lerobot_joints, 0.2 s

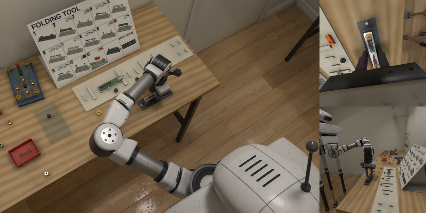R joints -41 106 94 110 76 81 -159, 696 -111 891, 0 0 -100, -100 -4 0, 29. Torso joints 584. Base. Camera 193 325 2143, 32 -30 -90, -52 -85 10
{"j1.pos": -41.4, "j2.pos": 106.2, "j3.pos": 94.0, "j4.pos": 109.7, "j5.pos": 75.8, "j6.pos": 81.1, "j7.pos": -158.9, "grip.pos": 26, "t1.pos": 583.9, "forward.pos": 0.0, "left.pos": 0.0, "turn_left.pos": 0.0}

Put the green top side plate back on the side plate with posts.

{"j1.pos": -41.5, "j2.pos": 106.2, "j3.pos": 93.9, "j4.pos": 109.7, "j5.pos": 75.8, "j6.pos": 81.1, "j7.pos": -158.9, "grip.pos": 31, "t1.pos": 583.9, "forward.pos": -0.1, "left.pos": 0.1, "turn_left.pos": 0.0}
